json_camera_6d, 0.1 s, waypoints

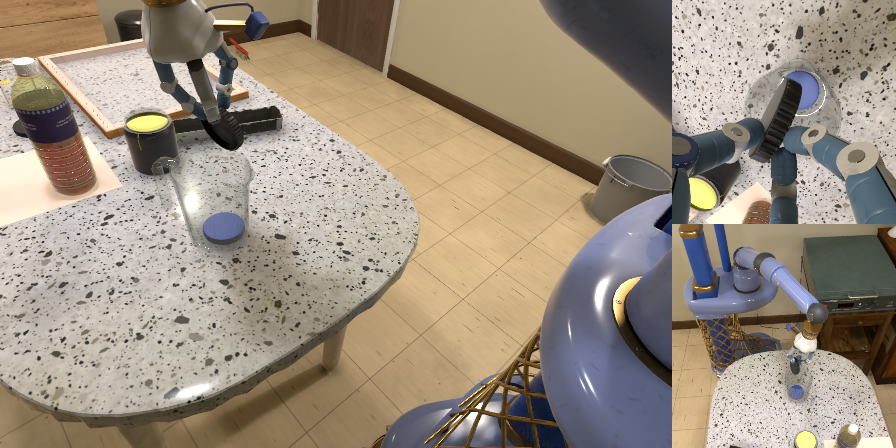R -171 -155 558, 5 60 80, -57 67 -47, 12, tips 0 -24 147, 8 4 148, -8 4 146. Camera 530, 9 -73 -68
{"arm": {"position": [-0.171, -0.155, 0.558], "rotation": [0.822, 0.431, -0.373, -0.568, 0.675, -0.471], "gripper": 0.012, "thumb": [0.000, -0.024, 0.147], "index": [0.008, 0.004, 0.148], "middle": [-0.008, 0.004, 0.146]}}

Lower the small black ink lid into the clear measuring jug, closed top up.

{"arm": {"position": [-0.189, -0.148, 0.578], "rotation": [0.821, 0.439, -0.366, -0.569, 0.687, -0.452], "gripper": 0.010, "thumb": [0.000, -0.023, 0.147], "index": [0.008, 0.003, 0.147], "middle": [-0.007, 0.004, 0.146]}}
